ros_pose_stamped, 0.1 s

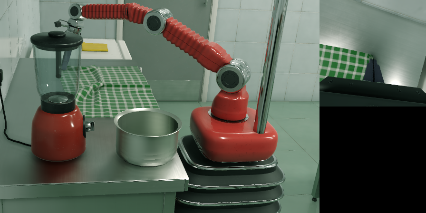R 727 -405 16, 26 7 -96, 19 -98 -2, 3. Camera 690 1697 693, -19 -90 -38, -98 18 7
pose: {position: {x: 0.7266, y: -0.4046, z: 0.0163}, orientation: {x: -0.986, y: -0.094, z: -0.137, w: 0.024}}
gripper: {position: 0.0025}

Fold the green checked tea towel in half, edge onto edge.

pose: {position: {x: 0.7263, y: -0.4038, z: 0.0157}, orientation: {x: -0.986, y: -0.095, z: -0.135, w: 0.024}}
gripper: {position: 0.0032}
